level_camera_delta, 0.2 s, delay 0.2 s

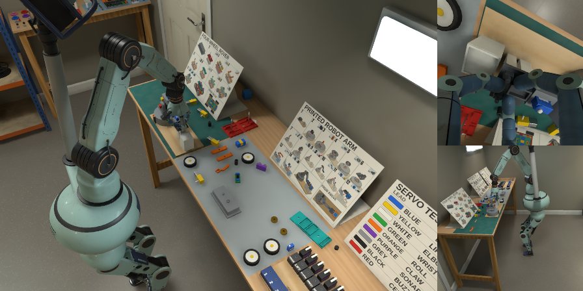R -179 1061 1210, 5 100 0, -40 2 92, 17, tips 0 -16 131, 16 5 131, -16 7 132. Base. Camera 2008, -1 70 71, 100 1 0

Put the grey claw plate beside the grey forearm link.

R500491500500500500512t500494502i504507501m497504501 B500500500
